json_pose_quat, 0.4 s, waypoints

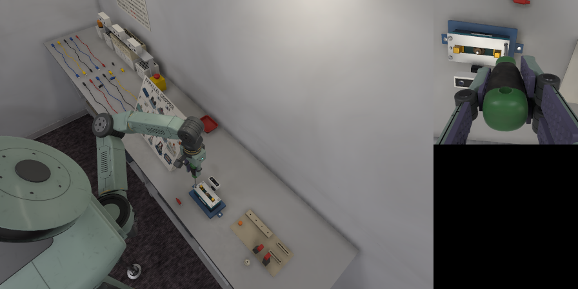R 560 -30 231, 0 0 -100, -1 100 0, 30. Base. Camera 232 -424 1094, 45 39 -81, 68 -73 3
{"arm": {"position": [0.560, -0.030, 0.231], "rotation": [0.000, 0.005, -1.000, 0.001], "gripper": 0.030}, "base": [0.000, 0.000, 0.000]}

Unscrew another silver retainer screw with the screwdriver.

{"arm": {"position": [0.560, -0.029, 0.228], "rotation": [-0.001, 0.062, -0.998, 0.001], "gripper": 0.000}}
